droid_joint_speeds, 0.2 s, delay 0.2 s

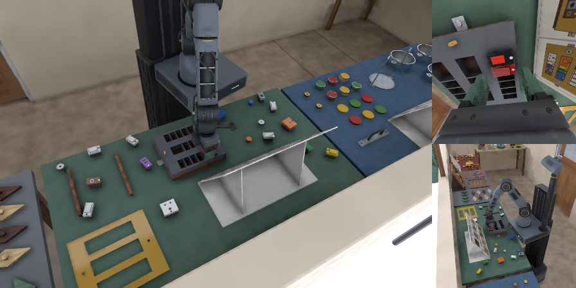R joints 33 29 129 0 22 -110, 350 -186 83, 0 0 -100, 98 -21 0, 64. Torso joints 568. Base. Camera 837 -615 919, -45 44 -78, 65 76 6

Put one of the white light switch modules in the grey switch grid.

[-0.58, -0.17, 0.37, 0.08, -0.19, 0.73, 0.32, 0.000, 0.000, 0.000, 0.00]
